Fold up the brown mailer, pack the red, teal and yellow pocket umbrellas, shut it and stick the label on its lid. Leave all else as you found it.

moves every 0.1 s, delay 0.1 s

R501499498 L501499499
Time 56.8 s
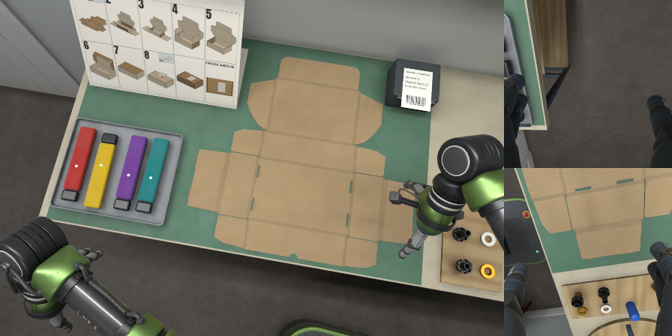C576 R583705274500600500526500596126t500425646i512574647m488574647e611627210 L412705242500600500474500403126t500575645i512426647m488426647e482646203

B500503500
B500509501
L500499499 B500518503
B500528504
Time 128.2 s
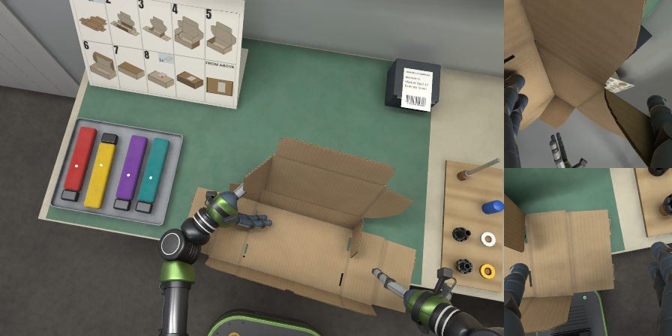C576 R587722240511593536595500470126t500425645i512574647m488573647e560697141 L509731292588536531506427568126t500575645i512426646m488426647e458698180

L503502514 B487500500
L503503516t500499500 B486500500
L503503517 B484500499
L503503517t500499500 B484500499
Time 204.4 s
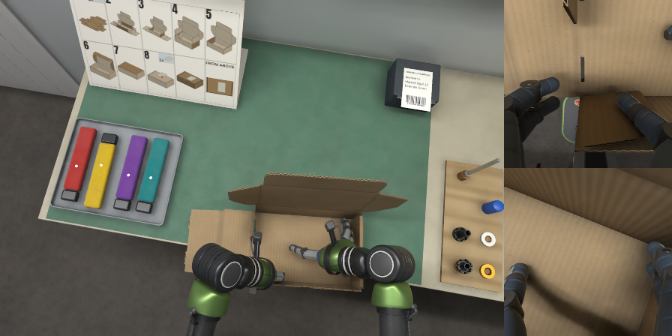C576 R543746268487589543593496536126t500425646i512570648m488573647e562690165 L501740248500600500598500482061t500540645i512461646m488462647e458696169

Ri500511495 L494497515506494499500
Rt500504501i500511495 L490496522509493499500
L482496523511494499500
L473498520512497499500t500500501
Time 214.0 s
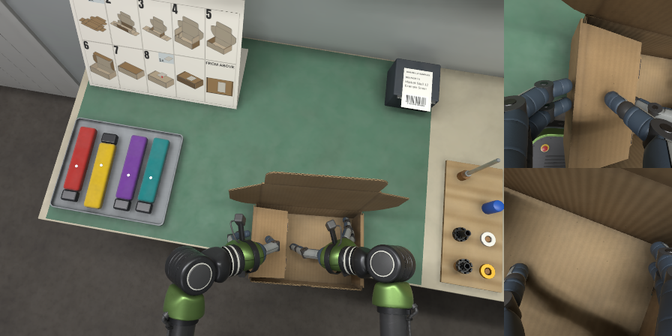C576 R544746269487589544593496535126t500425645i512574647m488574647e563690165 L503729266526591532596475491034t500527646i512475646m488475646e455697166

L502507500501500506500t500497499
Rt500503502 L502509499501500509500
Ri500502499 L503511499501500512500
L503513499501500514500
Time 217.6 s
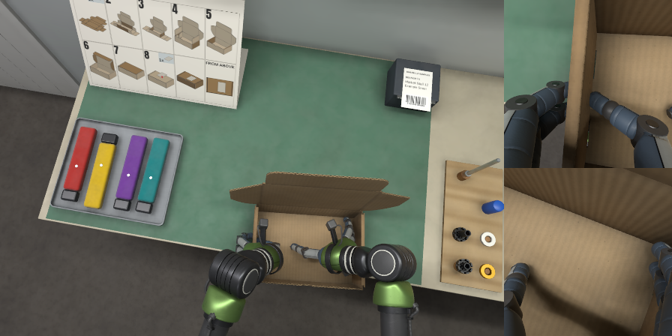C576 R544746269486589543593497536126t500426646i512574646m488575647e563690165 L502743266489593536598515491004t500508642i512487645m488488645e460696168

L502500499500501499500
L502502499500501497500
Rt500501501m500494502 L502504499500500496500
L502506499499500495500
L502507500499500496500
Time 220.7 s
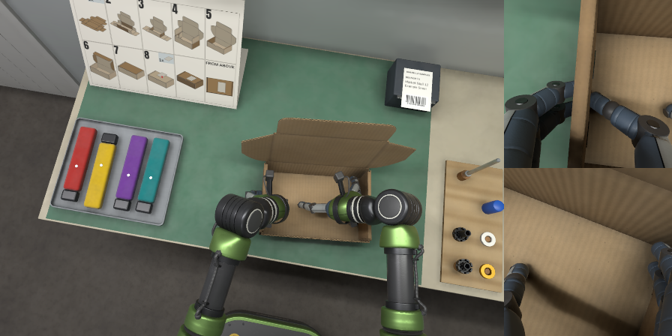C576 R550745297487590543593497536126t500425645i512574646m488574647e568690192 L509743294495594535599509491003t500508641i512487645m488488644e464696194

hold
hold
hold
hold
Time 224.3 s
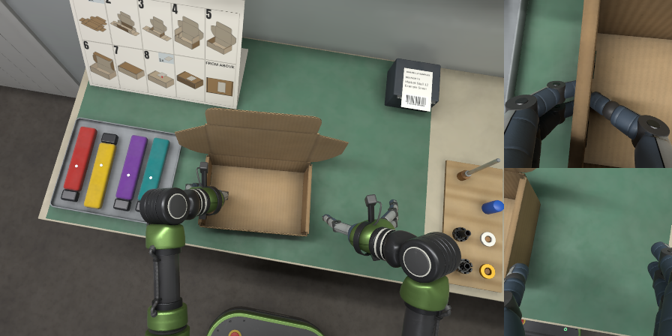C576 R561716278509587549598483511126t500425645i512574646m488574647e568696173 L471743299496594535599508491003t500508641i512488645m488488644e458697194

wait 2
Lt500490495i500510496m500511496
Lt500497499i500504499m500504499
L500498499t500501500i500499500m500499500
Lt500502500i500498500m500498500
Lt500503500i500497500m500497500
Lt500503500i500496500m500496500
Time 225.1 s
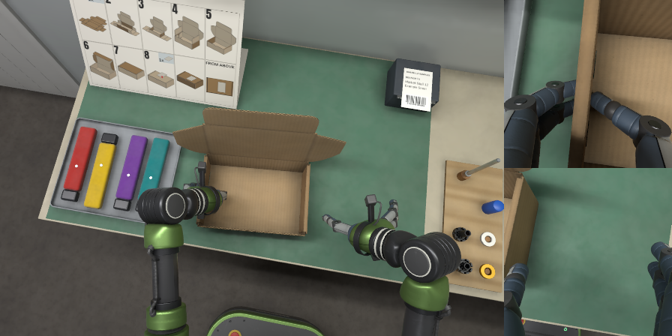C576 R561716278509587549598483511126t500425645i512574646m488574647e568696173 L471743299496594535599508491008t500511642i512486645m488486645e458697195

Lt500516502i500487501m500487501
Lt500524503i500479501m500479501
Lt500521503i500482501m500482501
Lt500513501
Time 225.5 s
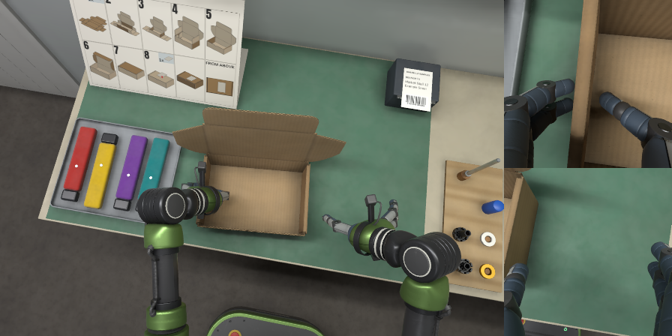C576 R561716278509587549598483511126t500425645i512574646m488574647e568696173 L471743299496594535599508491034t500525644i512474646m488474646e458697195

Li500495500m500495500
Lt500503500
Lm500498500
L500495497
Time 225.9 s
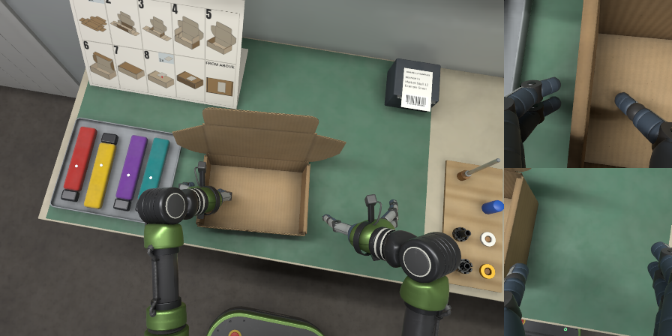C576 R561716278509587549598483511126t500425645i512574646m488574647e568696173 L471743299496594535599508491058t500538645i512463646m488463646e458697195

L499489495
L498481494
L497474494
L495469494500501500500
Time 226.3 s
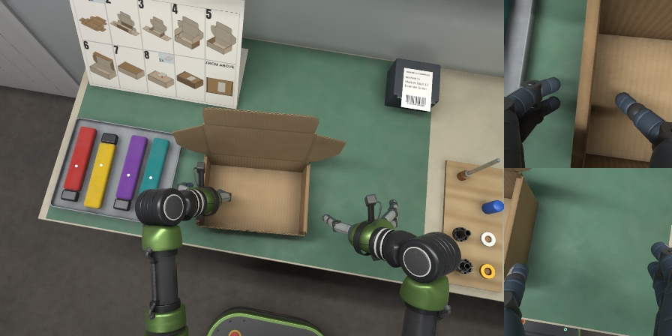C576 R561716278509587549598483511126t500425645i512574646m488574647e568696173 L470739298496594535599508491059t500539645i512462646m488462646e458697194

L493465494499503500500
L489464494497507499500
L488465495496511498500
L487470496495512498500
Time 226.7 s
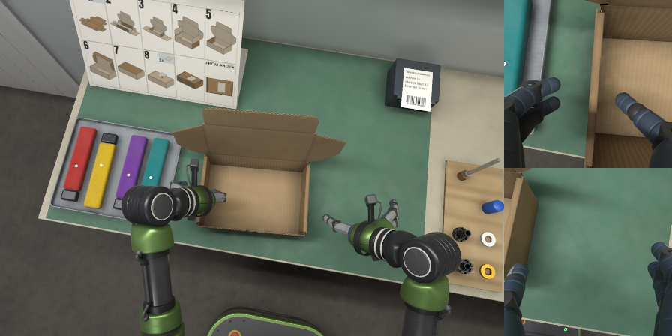C576 R561716278509587549598483511126t500425645i512574646m488574647e568696173 L468728296498594534599507486059t500539645i512462646m488462646e457697195

L489476497495512498500
L491481498496511499500
L493486499497509499500
L495490499
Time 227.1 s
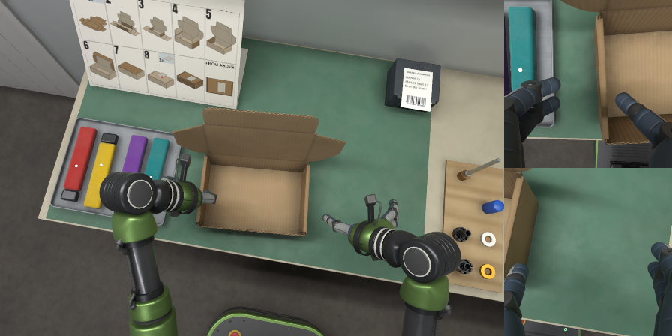C576 R561716278509587549598483511126t500425645i512574646m488574647e568696173 L464720295504596529596504472059t500539645i512462646m488462646e456695202

hold
L499498499499501500500
L500499499
hold
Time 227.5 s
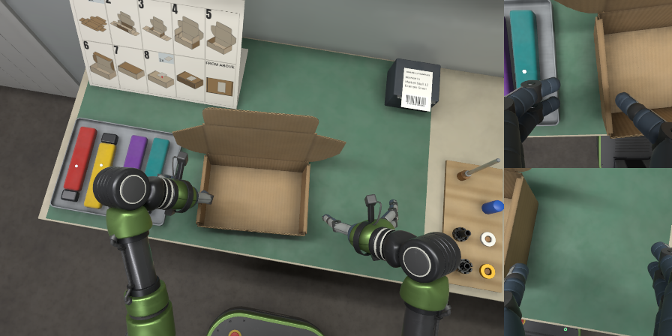C576 R561716278509587549598483511126t500425645i512574646m488574647e568696173 L463718295506596528595503469059t500539645i512462646m488462646e455694205

hold
L498500501503501501500t500498500i500501500m500501500
L495501503506503503500t500493499i500505500m500505500
L490501504510505505500t500498500i500502500m500502500
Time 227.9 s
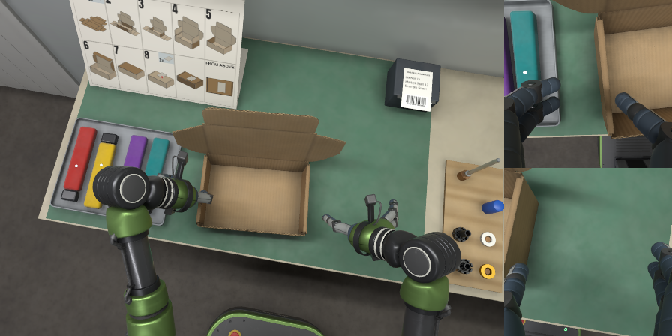C576 R561716278509587549598483511126t500425645i512574646m488574647e568696173 L463718295505596529595504468058t500538645i512463646m488462646e455694205

L486501506512506507500t500492499i500506499m500507499
L483502507515508509500t500501500i500500501m500500501
L480502509516510511500t500502501i500499501m500499501
L478503508517512512500t500504501
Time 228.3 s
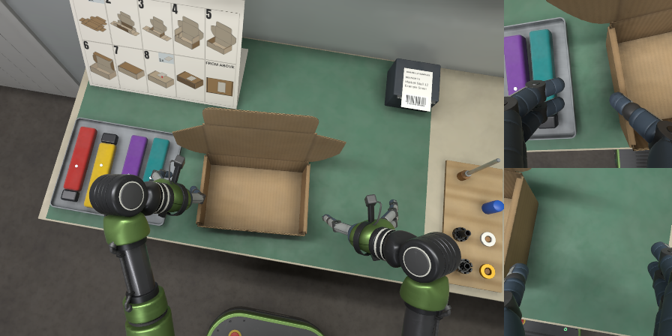C576 R561716278509587549598483511126t500425645i512574646m488574647e568696173 L458719298501591542591517462050t500533645i512466647m488466647e455695202

L476502509517513513500
L476503509515513514500
L476503509514514514500
L477503509513514515500
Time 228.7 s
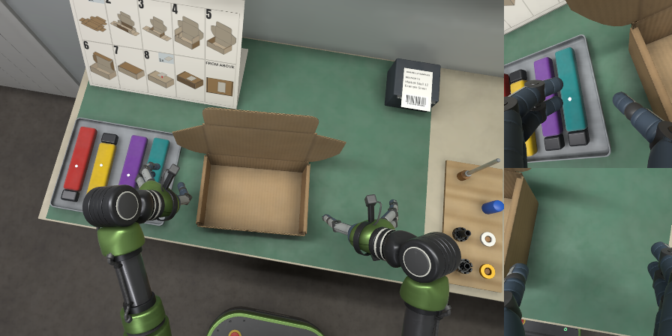C576 R561716278509587549598483511126t500425645i512574646m488574647e568696173 L450720302495581559581537455054t500536646i512465647m488465647e455696197

L478503508512515515500
L478504507511515516500
L477503507510515516500
L478503507509516516500
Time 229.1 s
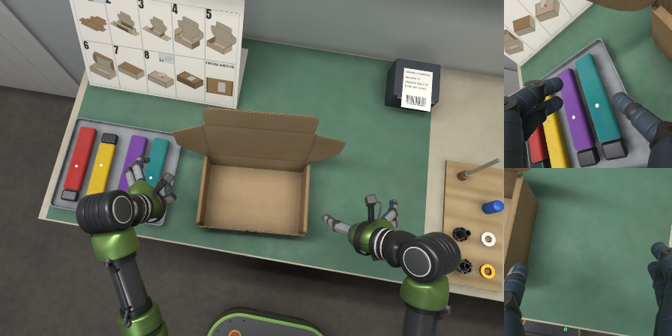C576 R561716278509587549598483511126t500425645i512574646m488574647e568696173 L442721306494571570564557448054t500536646i512465647m488465647e454696195

L478503509508516516500
L478503508507516517500
L478502508506516517500
L478502507505517517500
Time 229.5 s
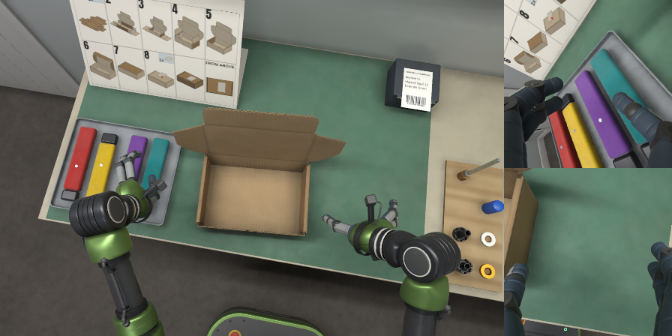C576 R561716278509587549598483511126t500425645i512574646m488574647e568696173 L435722309496563578541572444054t500536646i512465647m488465647e454696195

L479502506504517517500
L479503506503517517500
L479502505502517517500
L479503506501517517500
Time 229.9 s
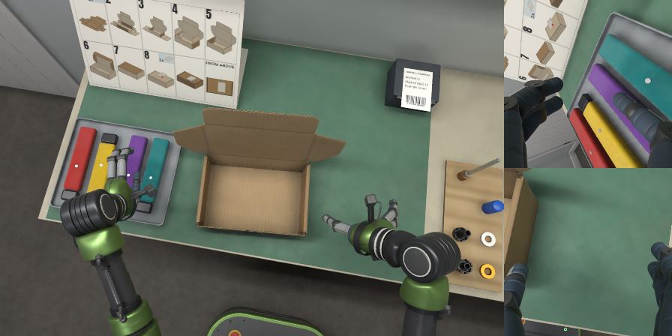C576 R561716278509587549598483511126t500425645i512574646m488574647e568696173 L427723312500558581515580442054t500536646i512465647m488465647e452696196

L479502506500517517500
L479502505499517517500
L480501504499518517500
L482501504498518516500
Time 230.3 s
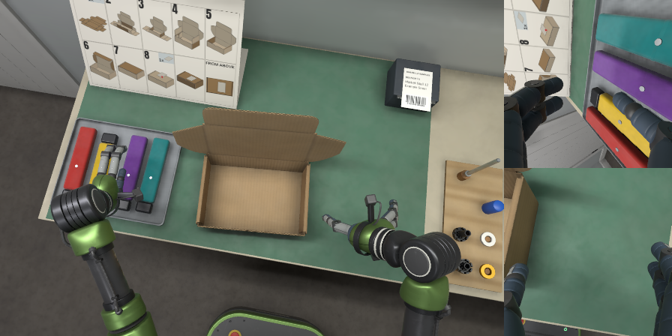C576 R561716278509587549598483511126t500425645i512574646m488574647e568696173 L420724314506559581487581442054t500536646i512465647m488465647e450695200

L482501503497518516500
L483501503496517516500
L482500503496517516500
L483500502495517516500
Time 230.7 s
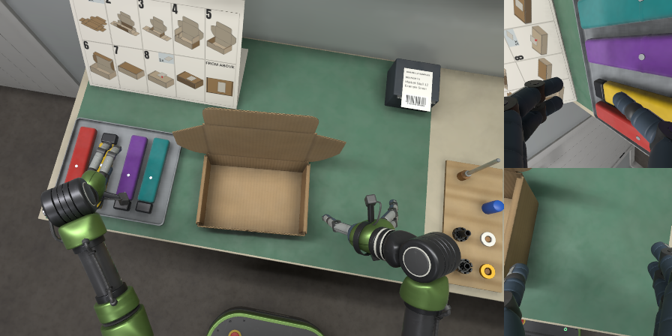C576 R561716278509587549598483511126t500425645i512574646m488574647e568696173 L414725316511563577460574446054t500536646i512465647m488465647e448694203

L483501502495518515500
L483501501494518515500
L483502500493518515500
L483500501492517515500
